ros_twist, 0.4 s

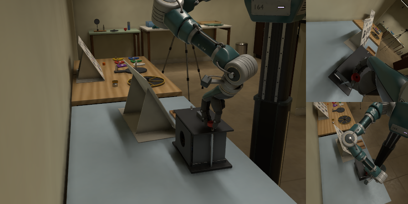R 387 -35 177, 1 0 -100, -44 -90 -1, 21, tips 15 27 124, 24 62 125, 6 65 125, -10 43 55, -22 42 51. Base. Camera 1208 411 575, -72 -61 -33, -64 77 -2

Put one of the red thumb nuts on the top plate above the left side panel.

twist: {linear: {x: 0.006, y: 0.007, z: 0.001}, angular: {x: -0.01, y: 0.02, z: 0.00}}
gripper: {position: 0.007}
thumb: {thumb_x: 0.000, thumb_y: 0.000, thumb_z: 0.000}
index: {index_x: 0.000, index_y: 0.000, index_z: 0.000}
middle: {middle_x: 0.000, middle_y: 0.000, middle_z: 0.000}
ring: {ring_x: 0.000, ring_y: 0.000, ring_z: 0.000}
little: {little_x: 0.000, little_y: 0.000, little_z: 0.000}
cmd_vel: {linear: {x: 0.000, y: 0.000}, angular: {z: 0.000}}
